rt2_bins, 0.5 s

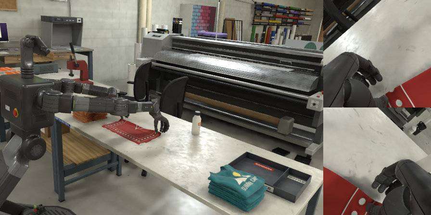R 700 -357 30, -2 0 -100, 100 -1 -2, 28, tips 15 25 124, 21 69 125, 4 68 125, -13 69 121, -28 71 109. L 705 -11 32, 2 0 -100, -100 1 -2, 28, tips 15 -25 125, 21 -68 125, 4 -69 125, -12 -69 121, -28 -71 109. Base. Camera -671 -1490 778, 73 60 -31, 65 -76 6

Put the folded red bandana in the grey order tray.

0 122 145 165 128 117 156 180 128 128 128 128 128 128 128 128 128 128 128 128 128 128 128 115 129 166 129 116 100 180 128 128 128 128 128 128 128 128 128 128 128 128 128 128 128 128 128 128
